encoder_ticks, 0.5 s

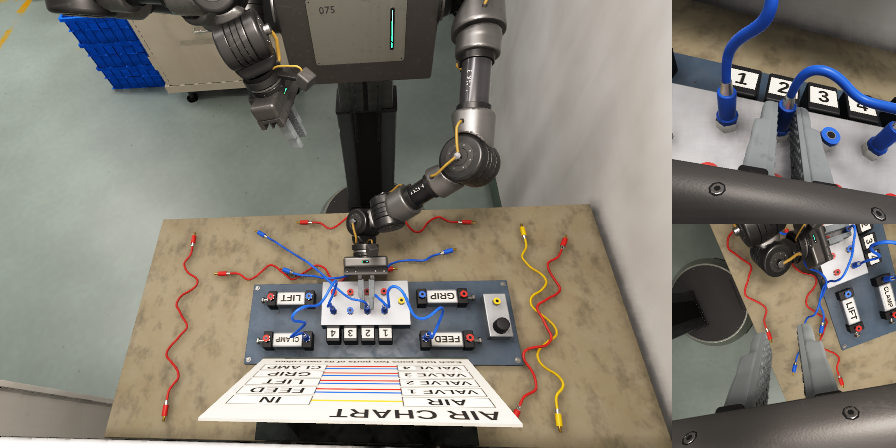R joints 130 30 -97 124 -65 28 -70, 425 -112 469, 11 24 -96, 99 -13 8, 22. L joints 68 0 -127 76 -1 -77 -51, 637 10 77, 93 2 -37, 3 -100 0, 12. Torso joints 887. Base. Camera 948 51 1048, -49 -12 -87, -5 99 -11
3532,2385,943,3460,1304,2365,1254,22,2816,2049,600,2909,2033,1171,1469,12,887,0,0,2048

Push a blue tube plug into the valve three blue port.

3346,2491,874,3501,1368,2154,1172,22,2831,2067,590,3070,2034,1036,1479,30,887,0,0,2048
